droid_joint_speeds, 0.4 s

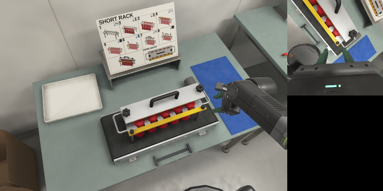R joints 13 16 98 13 46 110, 489 -131 336, 36 8 -93, 72 -66 22, 48. Torso joints 467. Base. Camera 304 332 1082, 43 -26 -87, -51 -86 1

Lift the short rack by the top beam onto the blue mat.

[-0.48, 0.01, 0.23, 0.62, -1.06, -0.80, 0.56, 0.000, 0.000, 0.000, 0.000]
